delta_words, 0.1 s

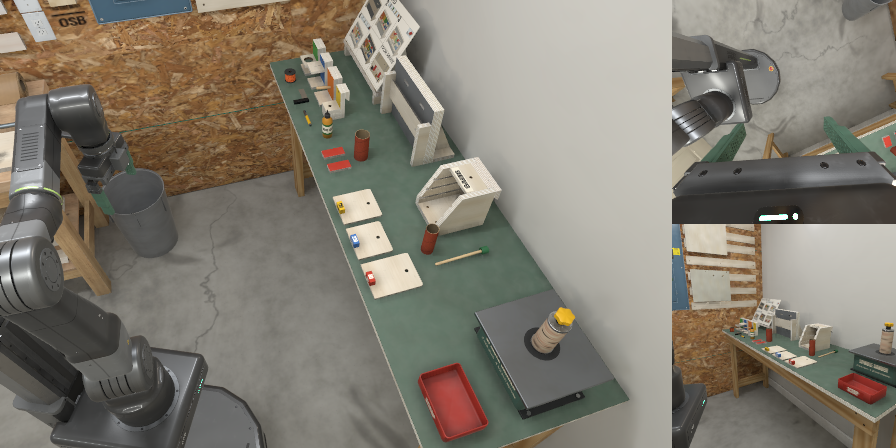R -469 797 721, 0 100 0, 13 0 99, 110. Base. Camera 1288, 1 79 62, 100 -2 0

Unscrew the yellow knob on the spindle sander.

R left 1 up 1 near 1 tipaway 0 B505505500
